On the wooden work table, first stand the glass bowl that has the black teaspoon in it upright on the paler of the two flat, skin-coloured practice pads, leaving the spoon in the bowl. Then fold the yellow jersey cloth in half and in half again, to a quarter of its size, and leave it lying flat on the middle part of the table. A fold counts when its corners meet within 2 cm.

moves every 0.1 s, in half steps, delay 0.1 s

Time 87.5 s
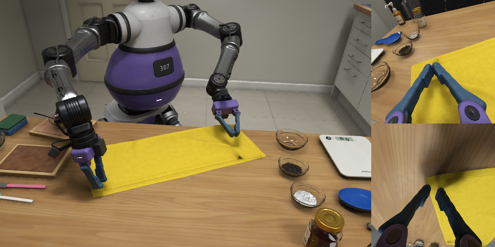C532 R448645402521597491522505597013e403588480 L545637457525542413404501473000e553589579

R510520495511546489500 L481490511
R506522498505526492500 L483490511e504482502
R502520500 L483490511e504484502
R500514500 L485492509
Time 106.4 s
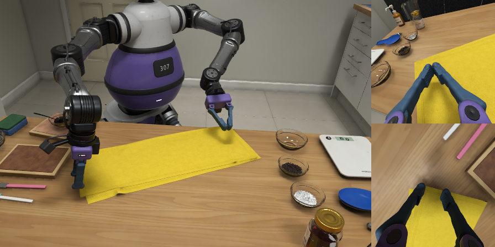C532 R432643402480598492462500593036e410586480 L540634461524542413404501473000e554586580

R500532500
R500524500
R500518500
R502512500
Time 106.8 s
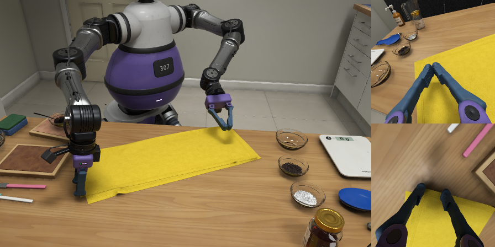C532 R432649403480598493462499592036e410589480 L540634461524542413404501473000e554586580

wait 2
R500504500
hold
R500504500500500498490
R500506500500500498490
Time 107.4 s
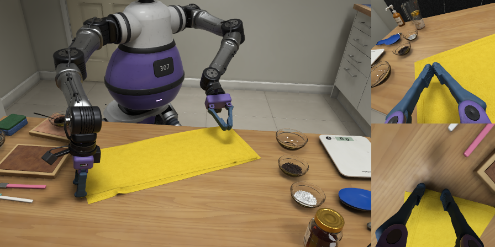C532 R432649403481598493462499592036e410589480 L540634461524542413404501473000e554586580

R500506500500500500490
R500506500500500500490
R500508498500500500490
R500506498500500500490
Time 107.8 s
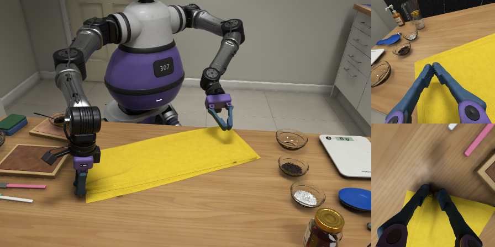C532 R432650403481598493462499592016e410590480 L540634461524542413404501473000e554586580

R500506500498500500492
R500504500498500500495
hold
hold
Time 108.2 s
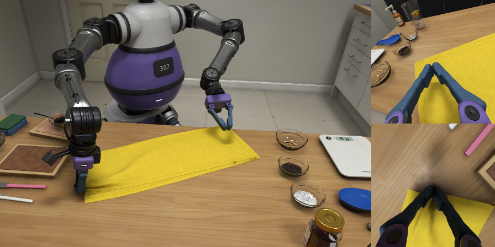C532 R432650403481598492462500592003e409590480 L540634461524542413404501473000e554586580

hold
hold
R498500500 L509506493
R498496504 L517512483
R498492506 L526518476
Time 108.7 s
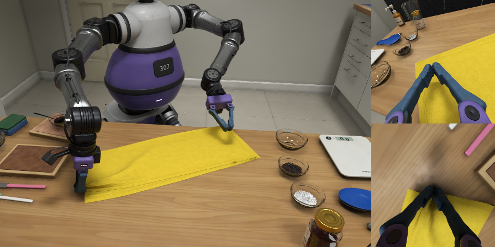C532 R432650403481598492462500592003e409590480 L541635460525542413404501473000e554586580

R497486508 L534520471
R497480514 L537524467
R497476518 L537524467
R498472520e470482502 L535524469
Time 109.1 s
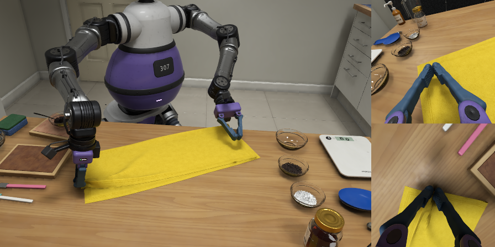C532 R431647405481598492462500592003e404588480 L549640453524542413404501473000e549591577

R500472522e472482502 L532524472
R500472524e472484502 L520522481
R500472522 L509522489
R500470522502500500500 L505518492
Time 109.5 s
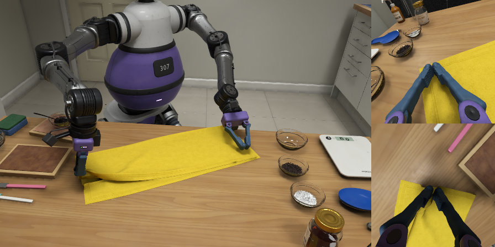C532 R431640410481598492462500592003e397585481 L555645448524542413404501473000e539598573

R500472522 L502516496
R501478518 L500514498
R501484512 L502510498
R501492508
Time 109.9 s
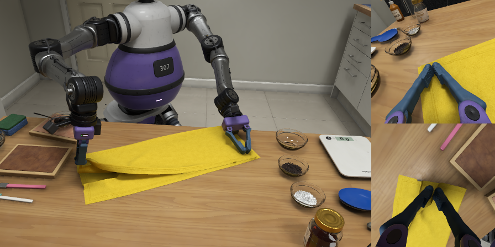C532 R431634415481598492462500592003e392582482 L555648447524542413404501473000e532602571

hold
hold
hold
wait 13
R504490502
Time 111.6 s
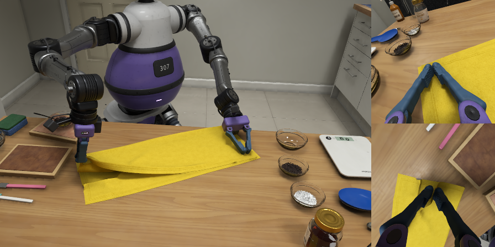C532 R432634415481598493462500592003e392582482 L555648447524542413404501473000e532603571

R508478505
R511466509
R515458511
R515454511
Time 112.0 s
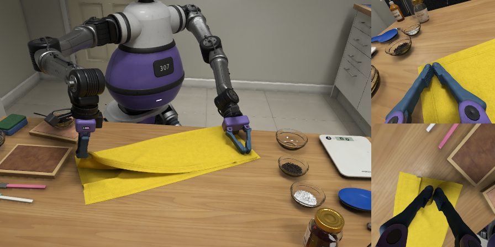C532 R433629416481598492462500592003e392581482 L555648447524542413404501473000e532603571

R517452511
R517454513
R515454513
R515454511
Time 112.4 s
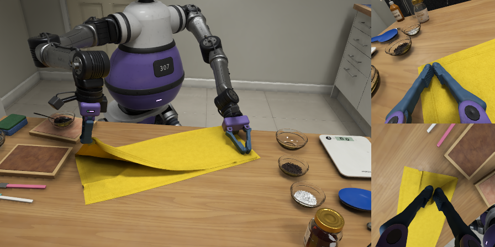C532 R437618420481598492462500592003e394577482 L555648447524542413404501473000e532603571

R515456511
R513464509e510480501
R509476507e506482500
R504488504
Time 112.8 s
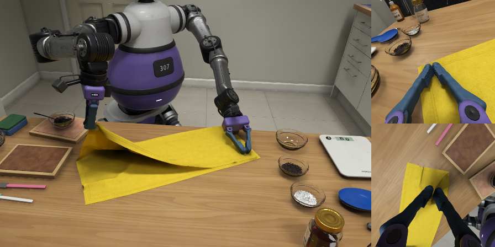C532 R440609422481598492462500592003e396573482 L555648447524542413404501473000e531603571

hold
hold
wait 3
R502502498
hold
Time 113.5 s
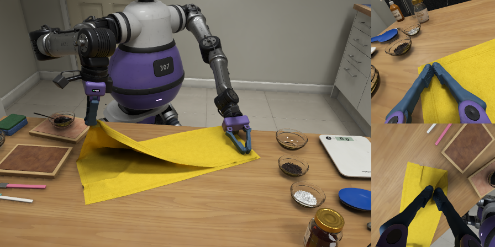C532 R440608422481598493462500592003e396572482 L555648447524542413404501473000e531603571

R500502498
hold
hold
hold
R497502512
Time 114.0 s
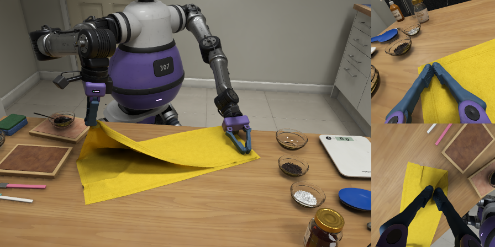C532 R440608422481598493462500592003e396572482 L555648447524542413404501473000e531603571

R494506526
R489510541
R486510553
R483512557
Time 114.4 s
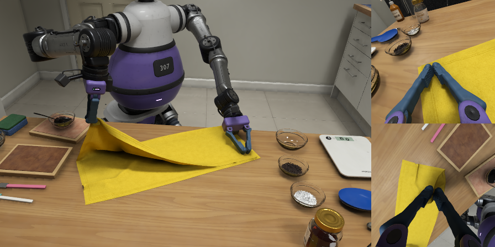C532 R438609429481598492462500592003e390574483 L555648447524542413404501473000e531603571

R486516551
R490526521
R495534488
R498538470
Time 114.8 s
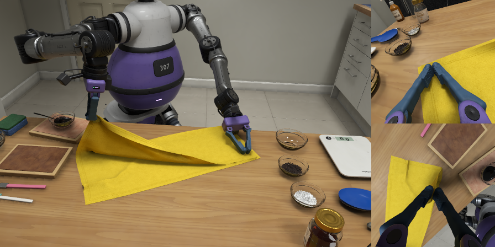C532 R436614436481598492462500592003e381577485 L555648447524542413404501473000e531603571

R499538464
R501536462
R501536462
R499536460
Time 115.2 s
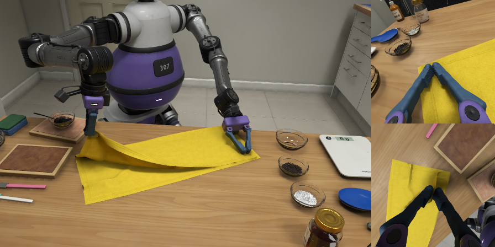C532 R435622429481598493462499592003e385579484 L555648447524542413404501473000e531603571

R497536462
R499536462
R497536462
R495534461e527504494
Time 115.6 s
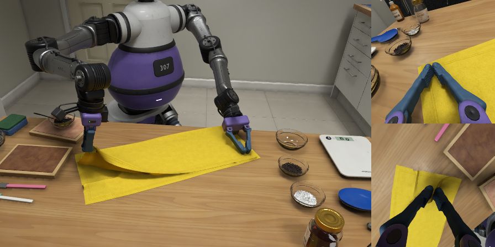C532 R435631419481598493462499592003e391582482 L555648447524542413404501473000e531603571

R495534463e527506492
R498526470e522506496
R498520478
R499510488
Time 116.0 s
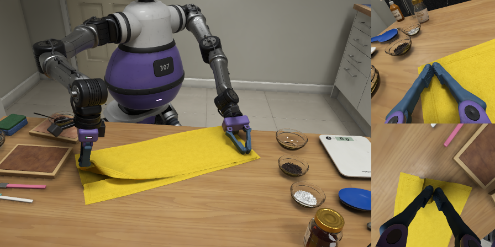C532 R434637413481598493462499592003e396583481 L555648447524542413404501473000e531603571

R500504496
hold
hold
R500490500
R500480500
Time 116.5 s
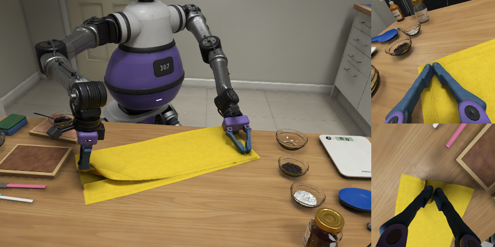C532 R434637412481598493462500592003e397583481 L555648447524542413404501473000e531603571

R500468500
R500460500
R500458502
R500458502
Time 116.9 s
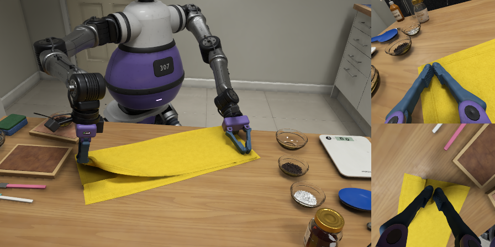C532 R434631412481598492462500592003e397581481 L555648447524542413404501473000e531603571

R500458500
R500458500
R500466500
R500476500
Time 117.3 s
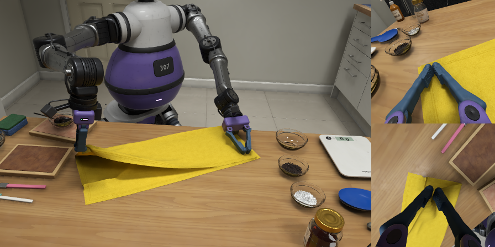C532 R434621412481598493462500592003e397577481 L555648447524542413404501473000e531603571

hold
R500498500
hold
hold
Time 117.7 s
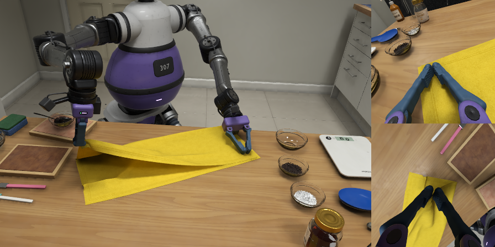C532 R434618413481598493462500592002e398576481 L555648447524542413404501473000e531603571

hold
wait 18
R498504494
R495510490
R491514483
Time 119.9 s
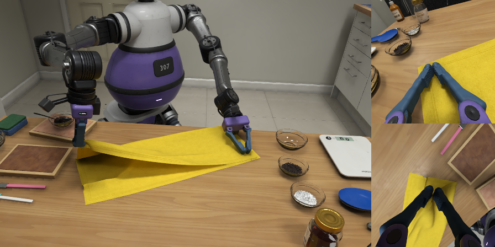C532 R434618412481598493462500592002e398576481 L555648447524542413404501473000e531603571

R490518479
R492520479
R492522479
R494526479
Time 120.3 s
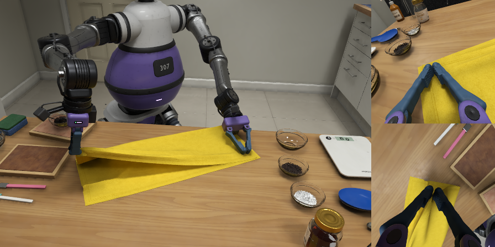C532 R431623407481598493462499592002e402578480 L555648447524542413404501473000e531603571

R497532482
R501534484
R503534484
R503536484
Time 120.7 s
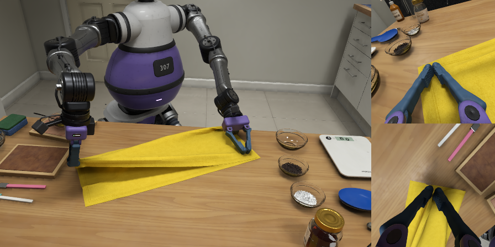C532 R431629404481598493462499592002e406580480 L555648447524542413404501473000e531603571

R503534486
R503528490
R503518492
R500510494
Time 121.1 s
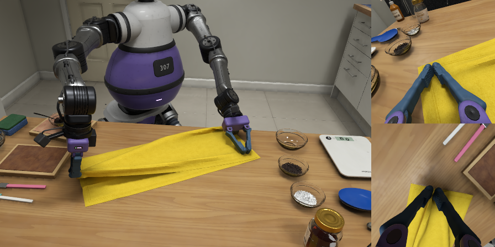C532 R432636401481598493462499592002e411583479 L555648447524542413404501473000e531603571

hold
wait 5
R502500500
R504492502
R506482506
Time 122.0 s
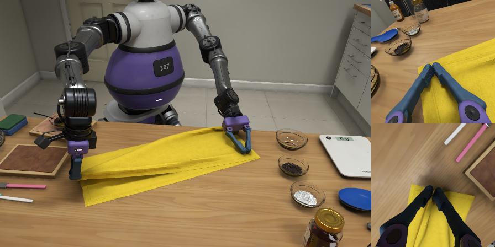C532 R432636401481598493462500592002e413584480 L555648447524542413404501473000e531603571

R507472513
R509466515e478478502
R509462515
R509462515
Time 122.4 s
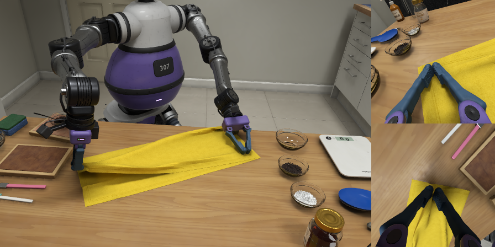C532 R434630404481598492462500592002e409581480 L555648447524542413404501473000e531603571

R507470513
R507478509
R504490504
hold
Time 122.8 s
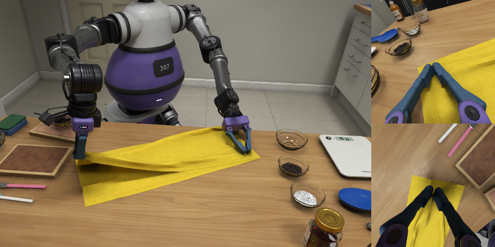C532 R435623406481598492462500592002e406577480 L555648447524542413404501473000e531603571

hold
hold
hold
hold
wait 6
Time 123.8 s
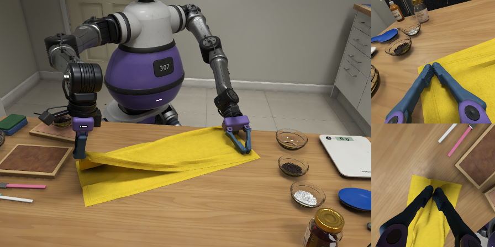C532 R435623406481598493462500592002e407577480 L555648447524542413404501473000e531603571

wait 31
R503502492496500500500
R505504482490500497500
R508506471484500495500
R507508464481500492500
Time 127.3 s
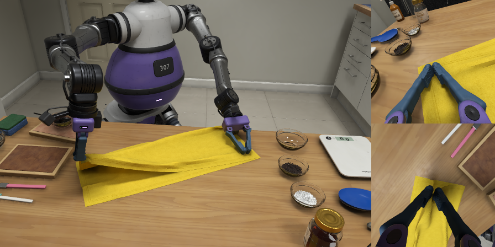C532 R436624403483598486462507592002e406578480 L555648447524542413404501473000e531603571

R505516468482500495500
R504526476488500495500
R503534486494500498500
R498538496
